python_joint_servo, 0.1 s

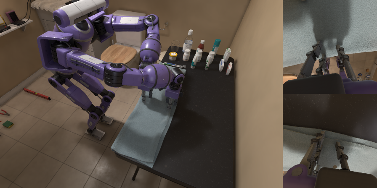R joints 121 41 -94 61 -80 75 -135, 733 -42 28, 0 0 -100, 0 -100 0, 44. L joints 126 44 -98 99 94 -69 82, 557 -44 28, 0 0 -100, 1 -100 0, 44. Torso joints 305. Camera 811 -735 833, -26 64 -72, 93 38 0
right.servo_j([2.110, 0.717, -1.636, 1.066, -1.388, 1.301, -2.359])
right.gripper.move(0.044)
left.servo_j([2.204, 0.772, -1.713, 1.735, 1.637, -1.197, 1.423])
left.gripper.move(0.044)
torso.move(0.305)

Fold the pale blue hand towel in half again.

right.servo_j([2.108, 0.716, -1.637, 1.066, -1.390, 1.299, -2.359])
right.gripper.move(0.036)
left.servo_j([2.202, 0.774, -1.715, 1.738, 1.633, -1.193, 1.425])
left.gripper.move(0.037)
